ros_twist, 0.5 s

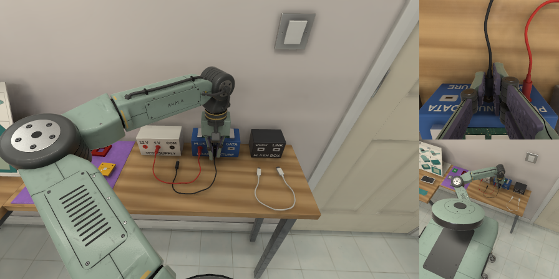R 697 -18 56, 0 0 -100, 2 100 0, 10. Base. Head 0 41. Camera 240 0 515, 75 0 -66, 0 -100 0

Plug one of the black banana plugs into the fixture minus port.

twist: {linear: {x: 0.005, y: 0.001, z: 0.000}, angular: {x: 0.00, y: 0.00, z: 0.00}}
gripper: {position: 0.000}
cmd_vel: {linear: {x: 0.000, y: 0.000}, angular: {z: 0.000}}
head: {pan: 0.00, tilt: 0.00}
